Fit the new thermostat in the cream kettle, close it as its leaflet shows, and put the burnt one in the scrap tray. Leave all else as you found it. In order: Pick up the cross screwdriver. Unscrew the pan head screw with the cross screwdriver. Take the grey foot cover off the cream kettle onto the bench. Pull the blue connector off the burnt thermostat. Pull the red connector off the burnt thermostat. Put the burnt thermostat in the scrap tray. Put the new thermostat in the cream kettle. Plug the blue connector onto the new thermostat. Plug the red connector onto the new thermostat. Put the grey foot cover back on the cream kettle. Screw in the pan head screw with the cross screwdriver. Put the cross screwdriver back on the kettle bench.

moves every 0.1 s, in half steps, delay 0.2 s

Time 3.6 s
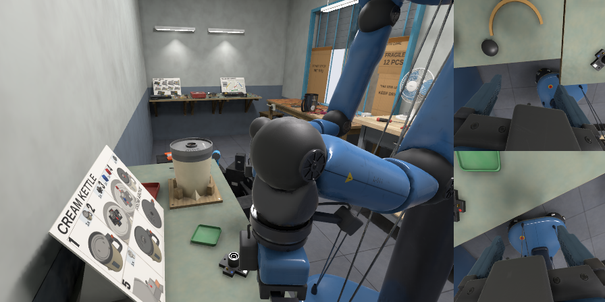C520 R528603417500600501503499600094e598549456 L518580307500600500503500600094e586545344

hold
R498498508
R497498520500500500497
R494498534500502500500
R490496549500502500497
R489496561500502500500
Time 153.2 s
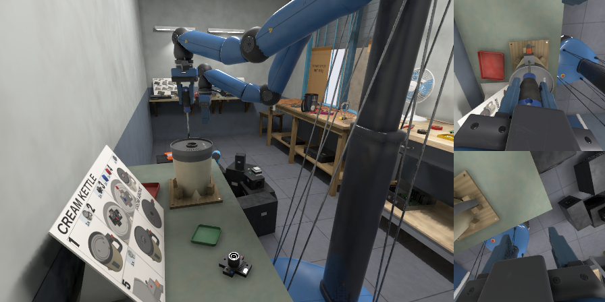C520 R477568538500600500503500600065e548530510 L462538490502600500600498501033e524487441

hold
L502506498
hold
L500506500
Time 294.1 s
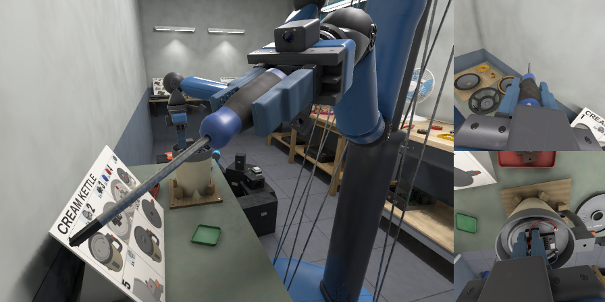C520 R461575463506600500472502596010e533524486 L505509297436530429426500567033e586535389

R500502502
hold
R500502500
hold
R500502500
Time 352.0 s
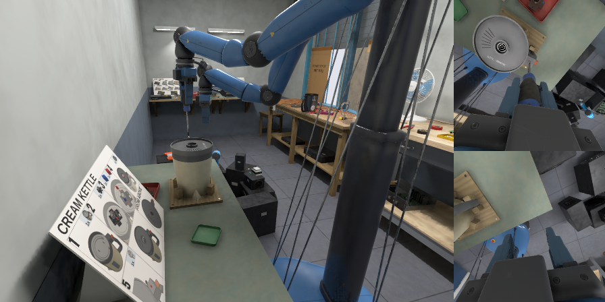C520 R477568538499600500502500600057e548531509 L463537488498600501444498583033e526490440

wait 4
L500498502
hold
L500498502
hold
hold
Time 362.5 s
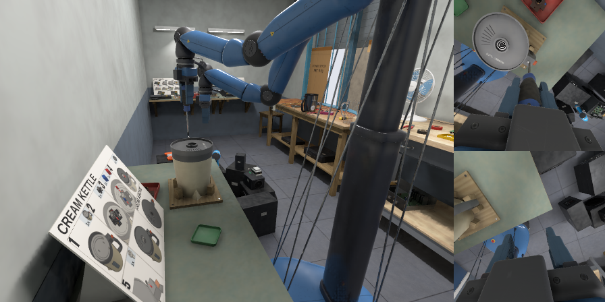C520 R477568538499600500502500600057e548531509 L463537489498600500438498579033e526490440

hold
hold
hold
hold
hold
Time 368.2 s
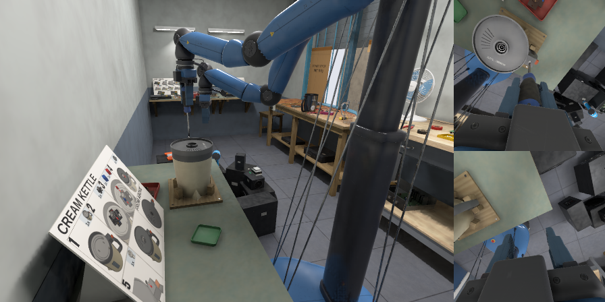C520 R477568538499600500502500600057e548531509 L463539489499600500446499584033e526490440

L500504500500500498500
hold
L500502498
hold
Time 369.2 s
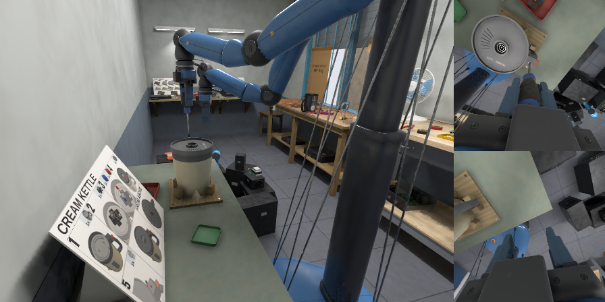C520 R477567538499600500502500600057e548531509 L463539489499600501446499584033e525490440

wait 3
L502502500
L502504500
hold
L500506498
hold
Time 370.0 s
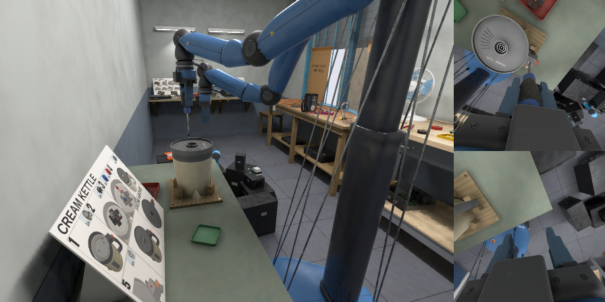C520 R477567538499600500502500600057e548531509 L463539489499600500446499584033e525490440

L502506498500502500500
L502508498500514500500
L502508502498530500500
L498506500498546498500
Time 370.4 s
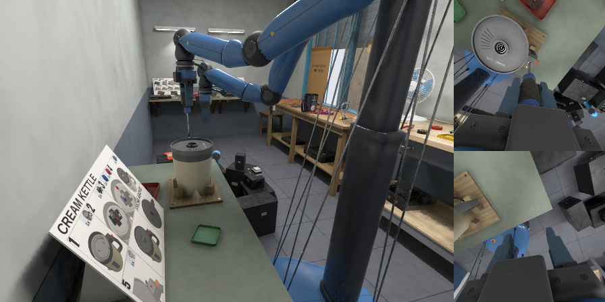C520 R477567538499600500502500600057e548531509 L463539488499600501447499585033e525490440

L498506498500562498500
L502508498500574500500
L502508498500582500500
L502506500498584500500
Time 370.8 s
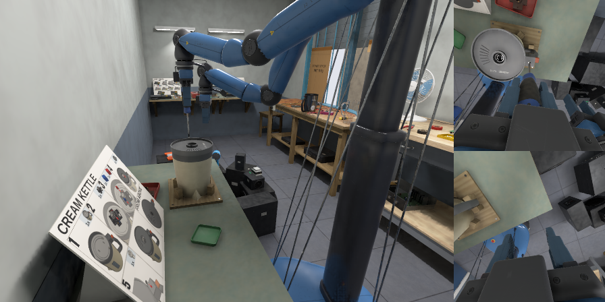C520 R477568538499600500502500600057e548531509 L463539489500600501484499599033e525489440

L502506500498584500500
L502506498498586500500
L498508496500586498500
L500508498498584498500
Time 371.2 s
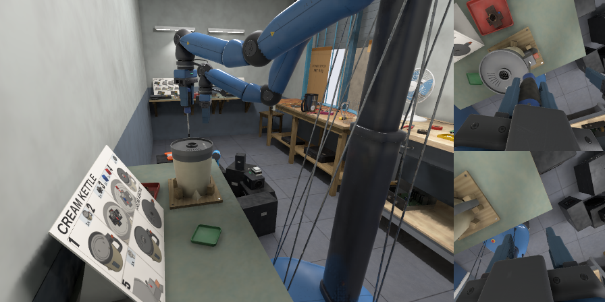C520 R477567538499600500502500600057e548531509 L463539489499600501546500589033e526490440

L502506498498584500500
L500506498498584500500
L500508498498586500500
L500508498498586500500
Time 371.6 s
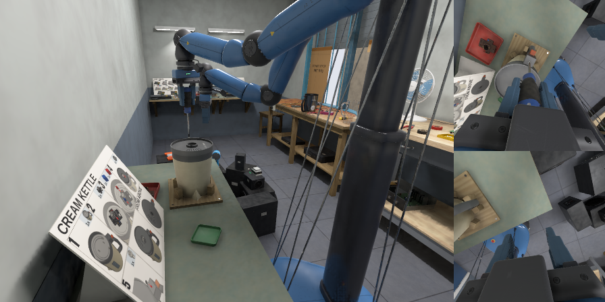C520 R477567538499600500502500600057e548531509 L462539489500600501590499544033e525490440

L500506498498584500500
L500506498498584500500
L500508498498586500500
L498508496500586500500
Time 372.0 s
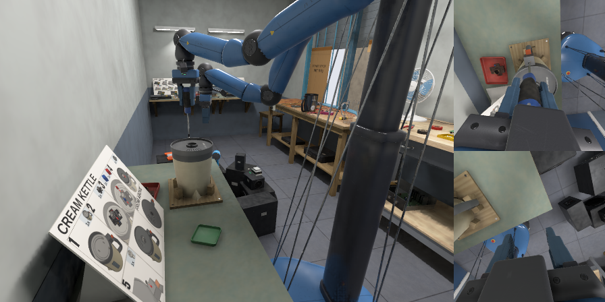C520 R477567538499600500502500600057e548531509 L462539490501600501598499482033e525489440

L498506496500584500500
L502506498498584502500
L500506498498584502500
L498508498498584500500
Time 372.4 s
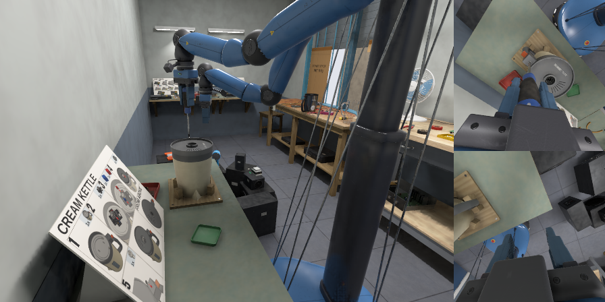C520 R477567538499600500502500600057e548531509 L463540490501600501568500427033e525489440

L498508498498580500500
L500506496500572502500
L498506496500558500500
L498506500498542500500
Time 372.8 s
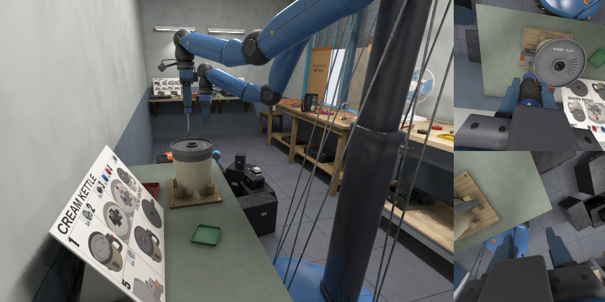C520 R477567538499600500502500600057e548531509 L463540490501600500514500401033e525489440

L500508500498524502500
hold
L498506496500502500500
hold
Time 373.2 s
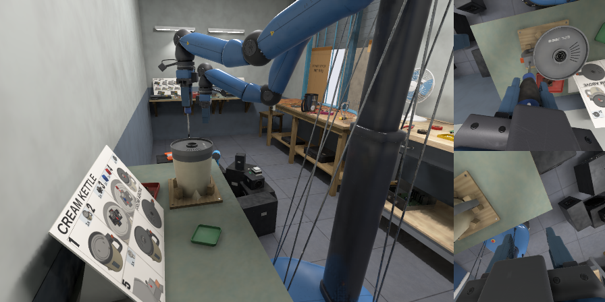C520 R477567538499600500502500600057e548531509 L463540490500600500487500401033e525489440

hold
hold
L500502498
L500498498
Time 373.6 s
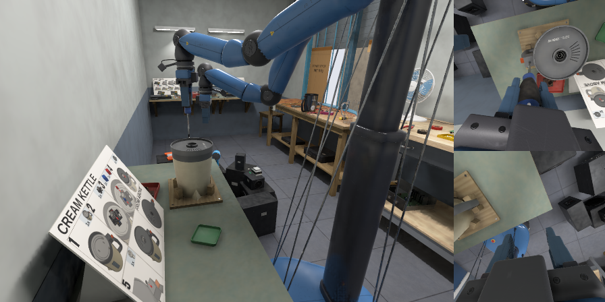C520 R477567538499600500502500600057e548531509 L463540490501600500487500401033e525490440

L500496500
L500494500498498500500
L502494500498486502500
L502496502498472502500
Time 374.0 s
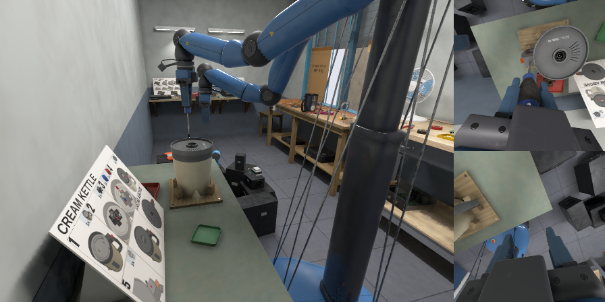C520 R477568538499600500502500600057e548531509 L463539490501600500487500401033e525490440

L502498500500456500500
L500498500500440500500
L500500500500424500500
L500498500500412500500
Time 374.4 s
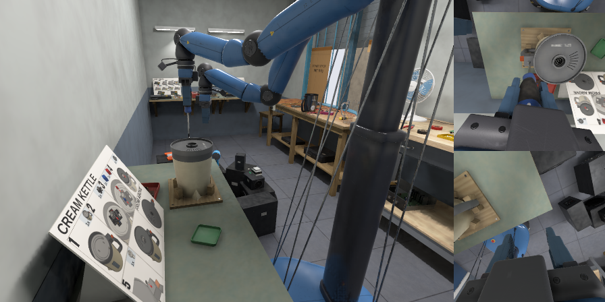C520 R477567538499600500502500600057e548531509 L463539490500600499514499401033e526489440

L500498500500404500500
L500498500500404500500
L500500498500404500500
L502500498500404500500
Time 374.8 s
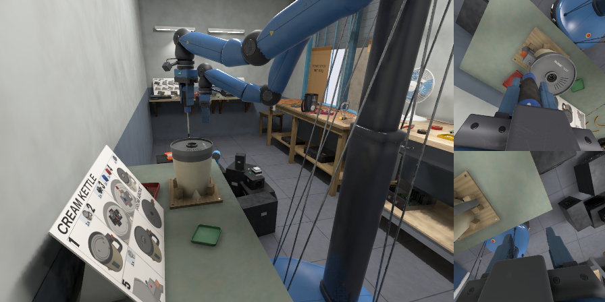C520 R477568538499600500502500600057e548531509 L463539490501600500573499431033e525489440

L502498500500404500500
L500498500500404500500
L500498500500404500500
L502498500500404500500
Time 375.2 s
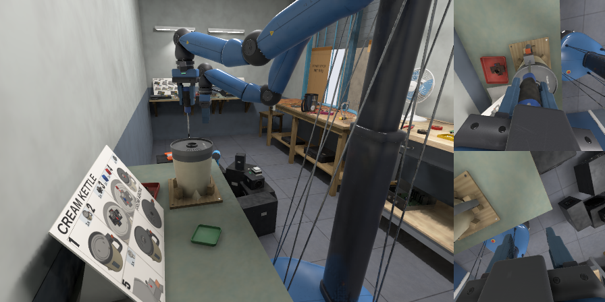C520 R477568538499600500502500600057e548531509 L462539489501600500600499498033e525489440

L502498500500404500500
L502500498500404500500
L500500498500404500500
L500500500500404500500
